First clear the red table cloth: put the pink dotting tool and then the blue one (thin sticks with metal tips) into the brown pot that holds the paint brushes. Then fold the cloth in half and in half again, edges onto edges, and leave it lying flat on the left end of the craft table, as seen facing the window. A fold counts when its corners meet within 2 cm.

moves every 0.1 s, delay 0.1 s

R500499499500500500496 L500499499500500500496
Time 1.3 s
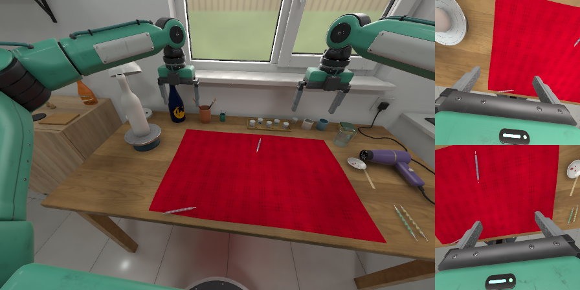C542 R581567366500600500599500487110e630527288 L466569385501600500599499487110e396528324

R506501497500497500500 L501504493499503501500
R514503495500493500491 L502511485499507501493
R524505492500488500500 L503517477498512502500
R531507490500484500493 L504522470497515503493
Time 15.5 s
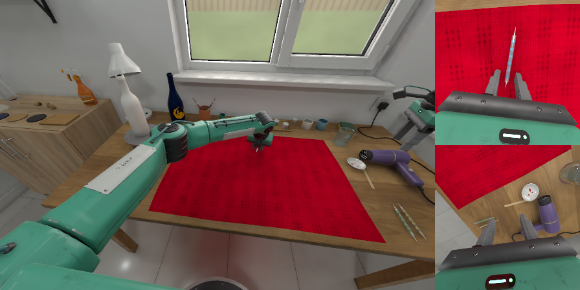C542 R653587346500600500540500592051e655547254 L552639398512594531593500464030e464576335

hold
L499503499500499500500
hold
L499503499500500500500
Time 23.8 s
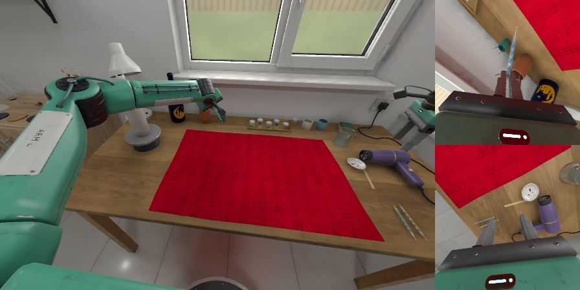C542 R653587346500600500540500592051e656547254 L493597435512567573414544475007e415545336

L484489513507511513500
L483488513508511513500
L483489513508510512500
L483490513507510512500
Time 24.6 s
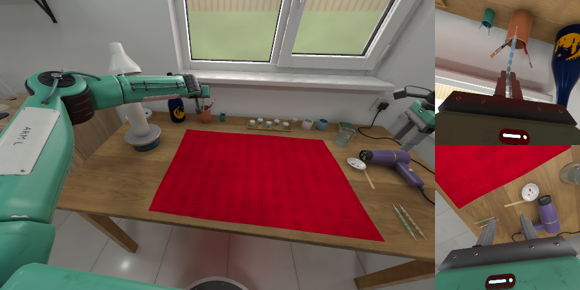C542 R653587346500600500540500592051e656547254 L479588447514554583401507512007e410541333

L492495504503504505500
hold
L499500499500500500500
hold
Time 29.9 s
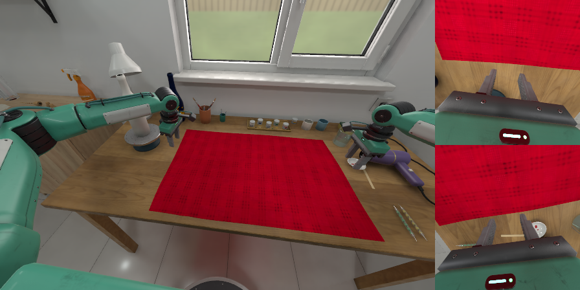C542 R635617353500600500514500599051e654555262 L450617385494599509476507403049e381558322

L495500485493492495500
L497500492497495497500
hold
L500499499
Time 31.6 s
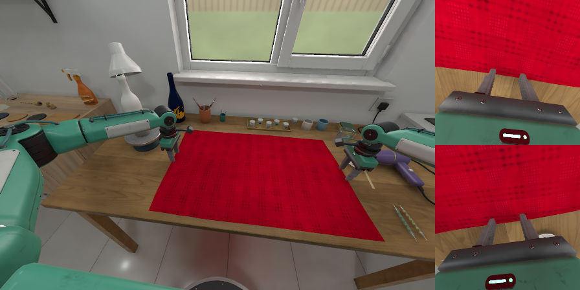C542 R637638352500600500514500599051e654561263 L448638380500600500486500401049e379568320

R500508499 L500509499
hold
R499503499500500500497
hold
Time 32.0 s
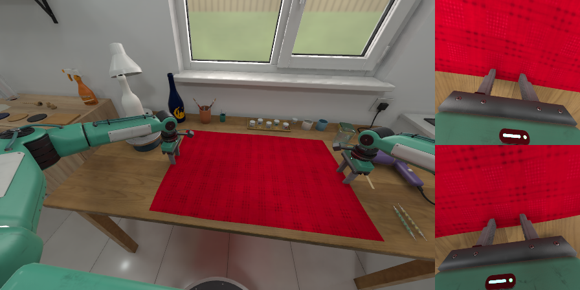C542 R638640353500600500514500599051e654562264 L448640381500600501486501401049e379569321

hold
hold
hold
R500502500500500500490 L500503499499500500490
R500501500500500500490 L500502499499500500490
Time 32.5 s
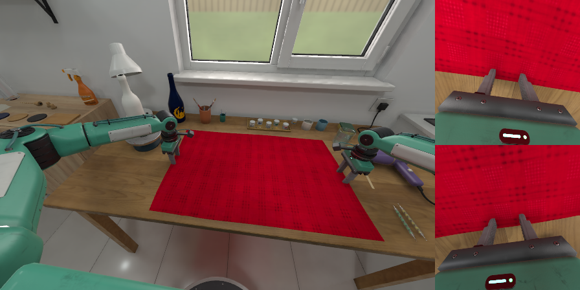C542 R637640353500600500514500599048e654562265 L448640381500600501486501401049e379569321

R500501499500500500490 L499502499500500500490
R500501499500500500490 L499503498500500500490
R499501499500500500490 L499503498499500500490
R499502499500500500490 L499503498499500500490
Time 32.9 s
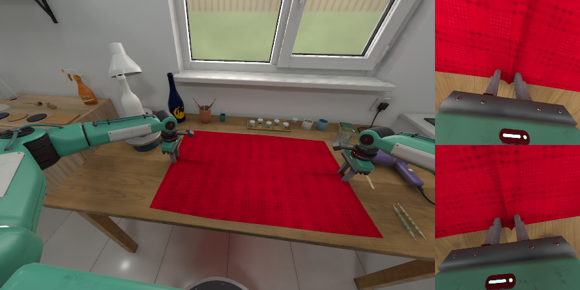C542 R637640353500600500514500599019e654562264 L448640381500600501486501401024e379569320

R499502499500500500491 L499503499500500500490
R500501499500500500491 L499503499500500501490
R500501499500500500495 L499503499499500501493
R499502498500500500495 L499503499499500500495
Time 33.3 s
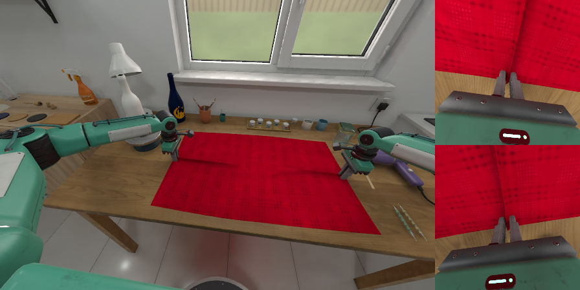C542 R637640353500600500514499599009e654562264 L448640381500600501486501401010e379569321

R499501498
hold
hold
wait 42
R500493501500500500500 L499494501501500500500
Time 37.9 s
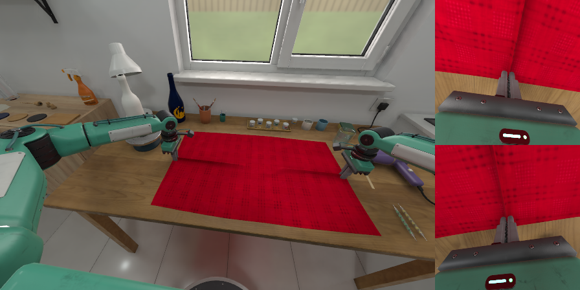C542 R637640353500600501514499599003e654562264 L448640381500600500486500401003e379569321

R500483503501500500500 L499484504503500500500
R500467507504500499500 L500468507504500499500e500485501
R501454510506500499500 L501455510505500499500
R501449512506500499500 L501450512506500499500
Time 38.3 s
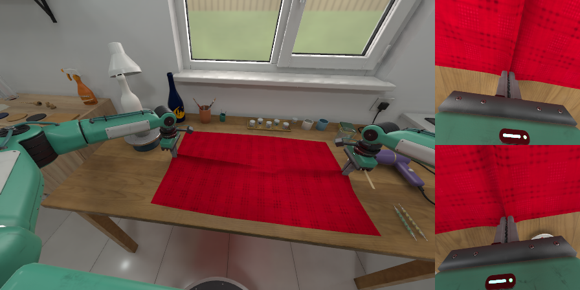C542 R638630355501600505514495599003e654558262 L448630383501600504486504401003e378564319

R501452513506500499500 L501452513506500499500
R500452516506500499500e496485507 L501452516506500499500
R501452517506500499500e495484508 L501452518506500500500e507481504
R501453518506500499500e494485510 L501454519506500500500e510478505
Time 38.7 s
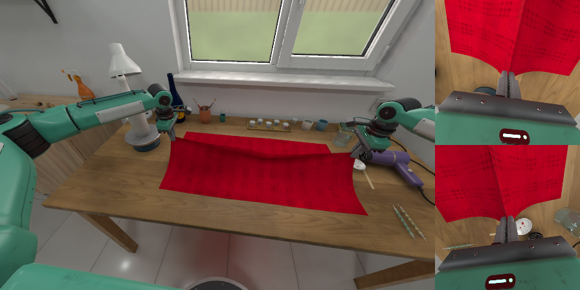C542 R638609362502599514514486598003e653552263 L449609390502599513486514402003e379556320

R502453521506500499500e492486513 L502453521506500499500
R502455524506500499500e489485519 L502456524506500499500
R502458527506500499500 L502459527506500499500
R502460530506500499500 L502461531506500499500
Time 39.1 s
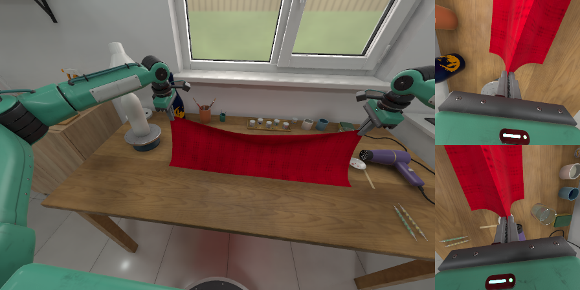C542 R639590371503598521514478597003e651546267 L450590398503598521486521403003e382549322

R503464531506501499500 L503464532506500499500
R502474525505500499500 L503473525505500500500
R501483517504500499500 L501483517504500500500
R501491508 L500491507
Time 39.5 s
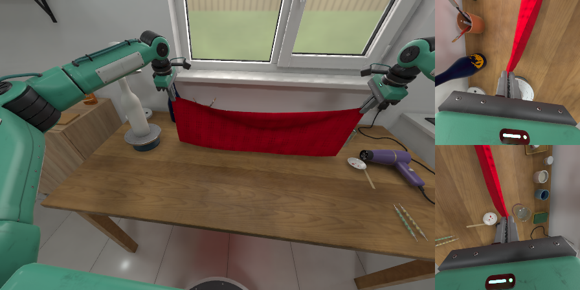C542 R641575383504596529514471595003e644541276 L452575411504596528486529405003e391543326

hold
L499499499501500500500
hold
hold
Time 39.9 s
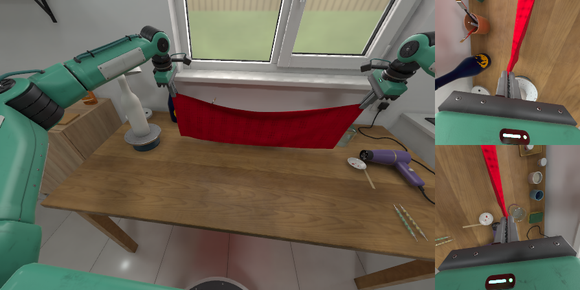C542 R641573386505595531514469594003e643540278 L452573414504595530486531406003e392543326

hold
hold
hold
hold
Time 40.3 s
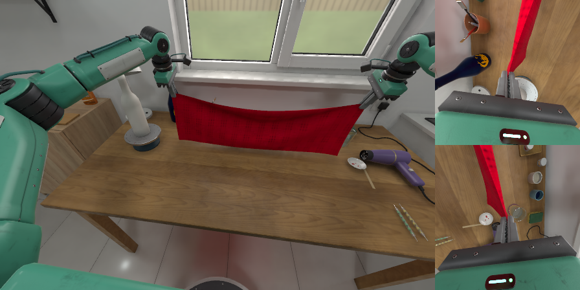C542 R641573386505595531514469594003e643540278 L452573414504595531486531406003e392543326

hold
hold
hold
hold
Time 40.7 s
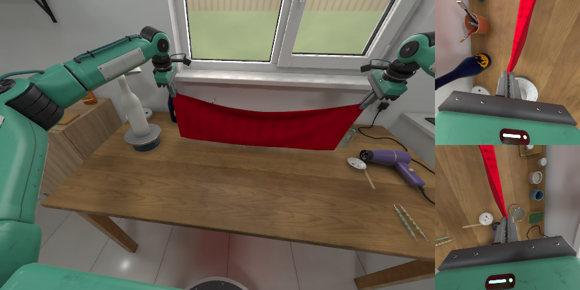C542 R641573386505595531514469594003e643540278 L452573414504595531486531406003e392543326

hold
hold
hold
hold
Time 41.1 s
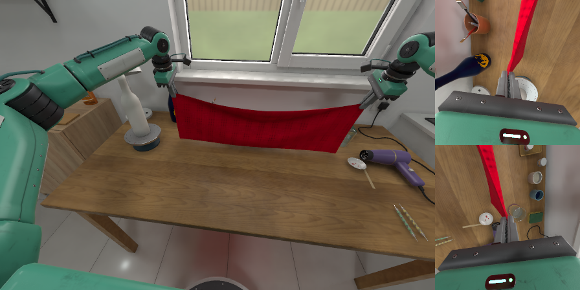C542 R641573386505595531514469594003e643540278 L452573414504595531486531406003e392543326

hold
hold
hold
hold
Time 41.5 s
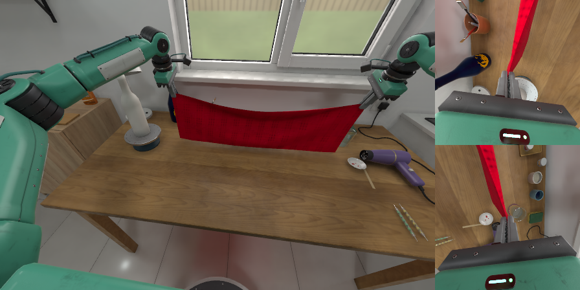C542 R641573386505595531514469594003e643540278 L452573414504595531486531406003e392543326

hold
hold
hold
hold
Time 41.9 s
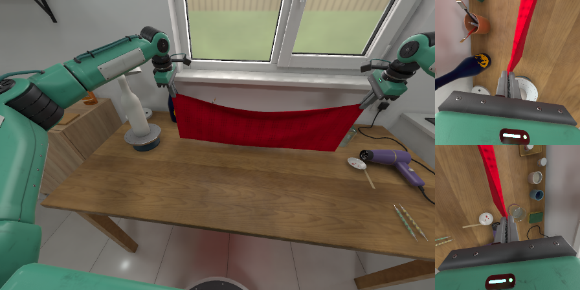C542 R641573386505595531514469594003e643540278 L452573414504595531486531406003e392543326

hold
hold
hold
hold
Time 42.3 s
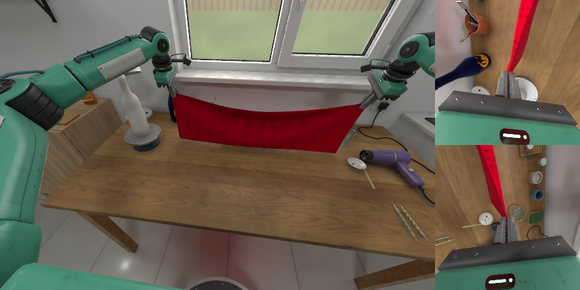C542 R641573386505595531514469594003e643540278 L452573414504595531486531406003e392543326

hold
hold
hold
hold
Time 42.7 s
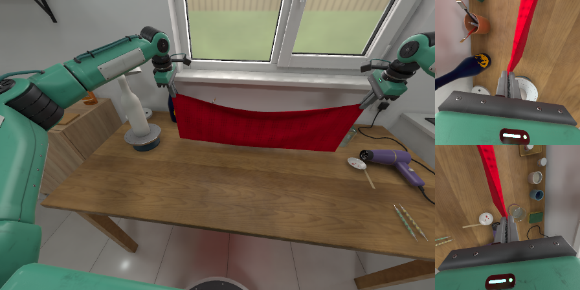C542 R641573386505595531514469594003e643540278 L452573414504595531486531406003e392543326

hold
hold
hold
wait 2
R497504488501500500500 L498505488501500500500
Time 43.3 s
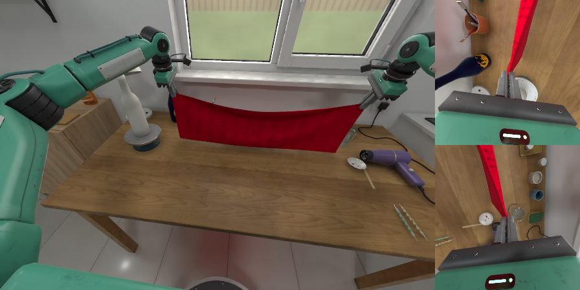C542 R641573386505595531514469594003e643540278 L452573414504595531486531406003e392543326

R496510475502500500500e516506476 L496511475
R495515464504500499500e522509465 L494516464502500499500e471508484
R494519459505500499500e523513459 L493520459503500499500e468509481
R493524458505500500500 L493525458503500500500
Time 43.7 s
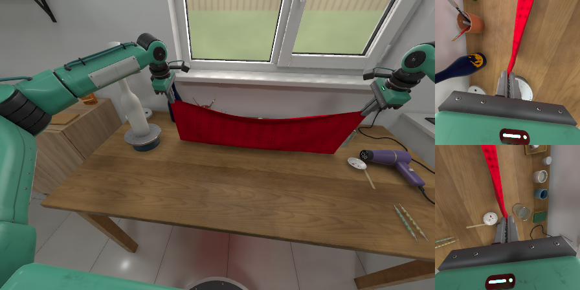C542 R640578377506594534514466593003e650543267 L450578404505594532486533407003e383545322

R493528460504500500500 L494528460502500500500
R494531463504500500500 L494531463502500499500
R495533465504500500500 L494533465502500499500
R495535466504500500500 L494536466502500499500
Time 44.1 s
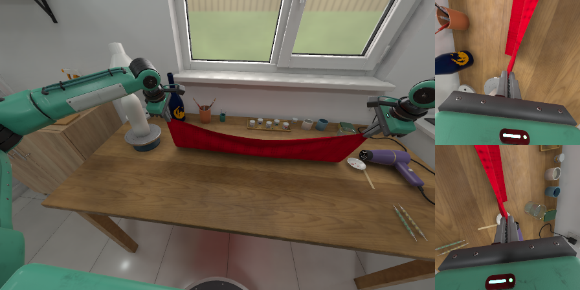C542 R637591360507591541514459590003e658551249 L448591388505593537487537408003e370551313

R495536467504499500500 L494536467502500500500e482514483
R495536468504499500500 L495536468502500500500e486511485
R495535468504500499500 L495535468502500499500
R495534467504500499500 L495534468502500499500
